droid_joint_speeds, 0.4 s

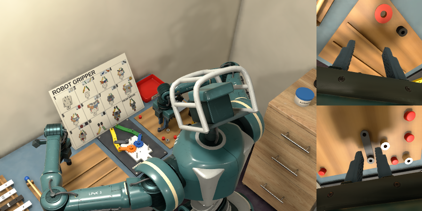R joints 84 45 -98 110 -98 80 -24, 422 -172 46, 0 0 -100, -100 -1 0, 23. L joints 84 60 -85 94 -93 90 -115, 479 337 108, 0 0 -100, 51 -86 0, 52. Torso joints 380. Base. Camera -429 694 1386, 51 -49 -71, -67 -74 3

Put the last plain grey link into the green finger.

[-0.11, -0.03, -0.05, -0.10, -0.09, -0.10, -0.05, 0.79, 0.00, 0.00, 0.00, 0.00, 0.00, 0.00, 0.00, 0.52, 0.000, 0.000, 0.000, 0.000]
